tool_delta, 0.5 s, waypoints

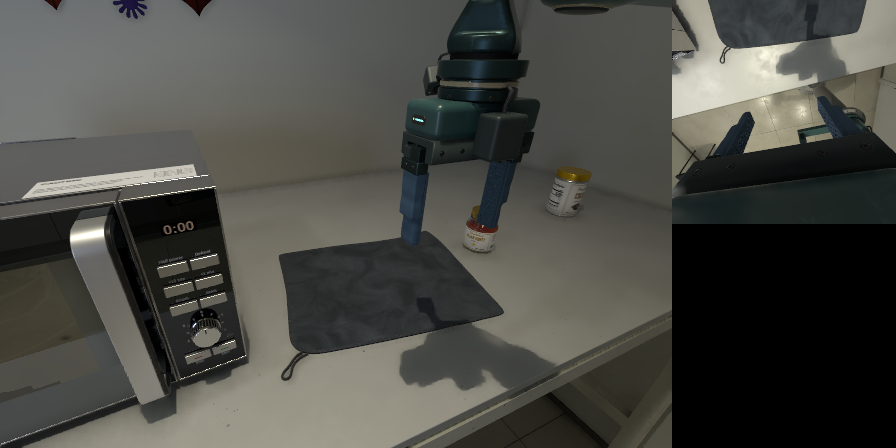R 121 150 295, 0 100 0, 93 0 37, 89. Camera 406, 0 46 89, 100 0 0

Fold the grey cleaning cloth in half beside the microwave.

R569570550500500497486
